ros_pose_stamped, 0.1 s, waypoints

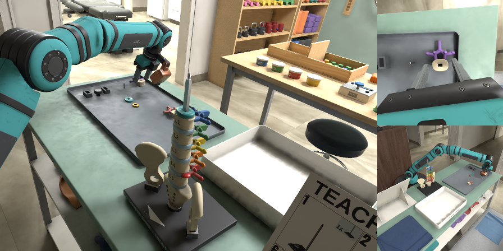R 904 555 799, -11 37 -92, 96 27 0, 56. Camera 337 -446 1268, 56 65 -52, 79 -60 10
pose: {position: {x: 0.9039, y: 0.5553, z: 0.7987}, orientation: {x: -0.594, y: -0.780, z: -0.119, w: 0.159}}
gripper: {position: 0.0563}

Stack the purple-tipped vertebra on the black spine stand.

pose: {position: {x: 0.9038, y: 0.5553, z: 0.7847}, orientation: {x: -0.595, y: -0.779, z: -0.119, w: 0.159}}
